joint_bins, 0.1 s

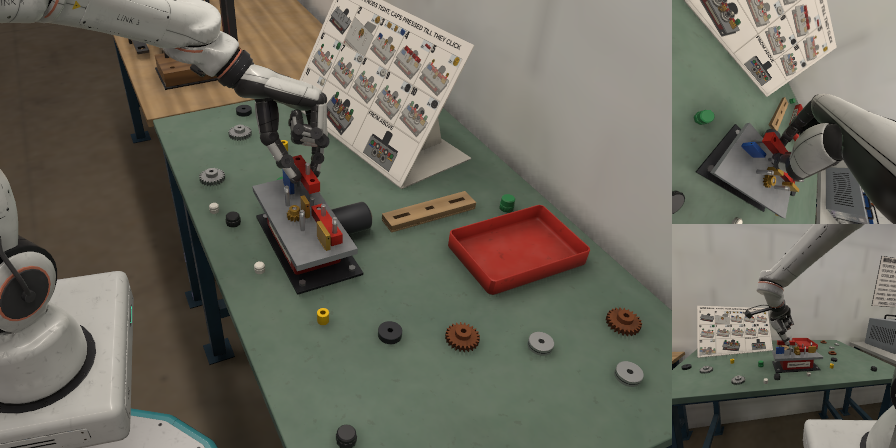R joints -46 0 120 -73 61 42, 509 227 127, 12 -45 -89, 98 20 3, 5, tips 22 47 176, 23 82 178, 9 64 89, -14 61 80, -31 59 72. Torso joints 392. Base. Camera 358 -676 755, 17 75 -64, 98 -22 0

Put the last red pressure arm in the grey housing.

128 128 129 128 128 129 0 128 128 128 128 128 128 128 128 128 128 128 128 128 128 128 128 128 128 128
